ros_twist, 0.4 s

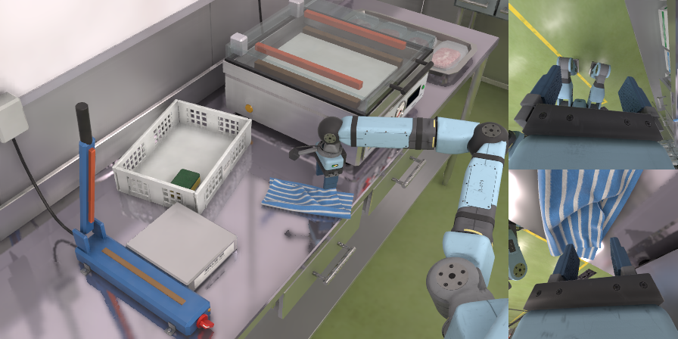R 207 -799 922, 0 0 -100, 11 -99 -1, 52. L 575 -14 1031, 0 0 -100, 0 -100 0, 94. Camera 609 420 2071, -11 -74 -66, -99 15 1

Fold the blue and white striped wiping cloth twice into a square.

right_twist: {linear: {x: 0.036, y: -0.005, z: 0.005}, angular: {x: -0.01, y: -0.01, z: 0.67}}
right_gripper: {position: 0.056}
left_twist: {linear: {x: 0.000, y: 0.000, z: 0.000}, angular: {x: 0.00, y: 0.00, z: 0.00}}
left_gripper: {position: 0.094}
